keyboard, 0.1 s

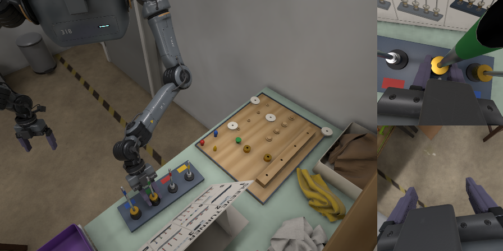R -625 802 558, 2 97 -25, -100 0 -7, 94. L -146 839 349, 39 78 -49, -79 1 -61, 33. Base. Camera 1632, -2 77 64, 100 2 0

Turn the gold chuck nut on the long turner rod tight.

L> d5 w3 x2
